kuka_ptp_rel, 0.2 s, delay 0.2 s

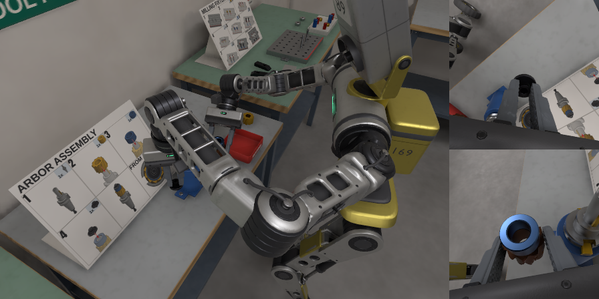R joints 51 23 -51 106 -101 71 -25, 416 58 976, 1 77 -64, 100 -2 0, 49. L joints 114 54 -98 92 -76 100 152, 460 290 1079, 0 0 -100, 92 39 0, 15. Torso joints 403. Base. Camera 241 727 1642, 16 -70 -70, -97 -23 1

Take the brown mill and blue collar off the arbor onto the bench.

R: PTP_REL {A1 -2.38, A2 -1.35, A3 -2.19, A4 -6.49, A5 2.62, A6 0.19, A7 -11.71}
R: GRIP(33.8)
L: GRIP(0.2)
